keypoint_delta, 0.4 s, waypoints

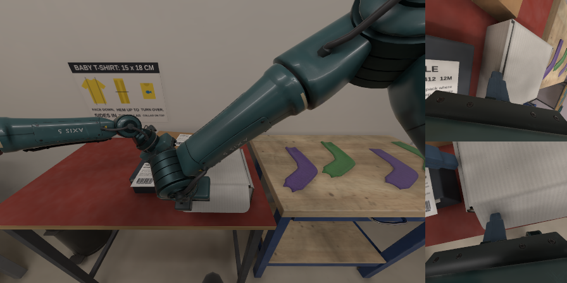R -60 347 265, 2 89 46, 100 0 -3, 0. L -122 337 397, 55 81 20, 83 -55 -3, 0. Base. Head 0 32. Camera 430, 0 52 85, 100 0 0

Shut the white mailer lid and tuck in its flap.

R505490494494500501503500501 L501508499498503497498502496 B500500500 E501501
